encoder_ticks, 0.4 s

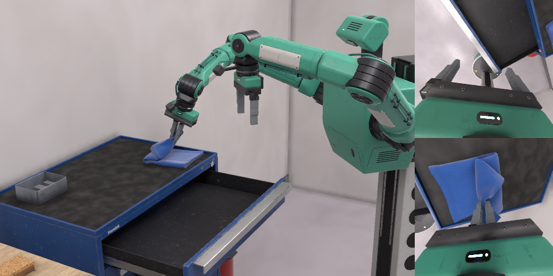R joints 118 33 -118 90 93 -78 1, 696 -232 1040, 27 -21 -94, 74 -57 35, 8. L joints 132 35 -106 93 -56 98 -125, 552 172 1225, 0 0 -100, 0 -100 0, 110. Torso joints 593. Camera 1049 1663 1702, -23 -92 -33, -97 25 -3
3385,2419,702,3071,3101,1161,2060,8,3549,2446,842,3107,1410,3158,631,110,593

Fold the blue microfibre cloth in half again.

3383,2421,682,3160,3076,1183,2150,5,3548,2445,842,3106,1410,3158,631,110,594
